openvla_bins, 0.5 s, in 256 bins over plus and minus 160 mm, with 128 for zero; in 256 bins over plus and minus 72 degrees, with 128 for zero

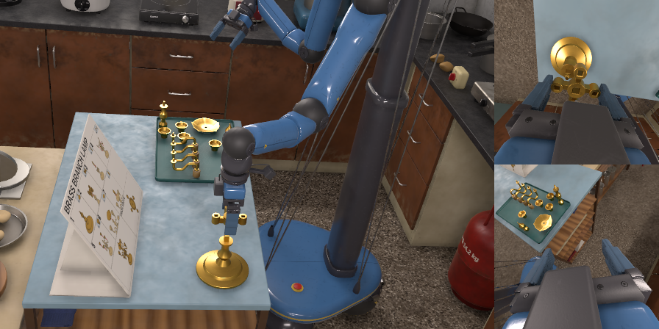R -91 -468 2265, -58 81 -11, -74 -45 50, 94. L -45 133 1503, -11 82 56, -9 -57 81, 88. Base. Camera 1126, 12 -82 -56

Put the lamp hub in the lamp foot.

128 128 128 128 128 128 255 127 135 122 128 128 128 217 128 128 128
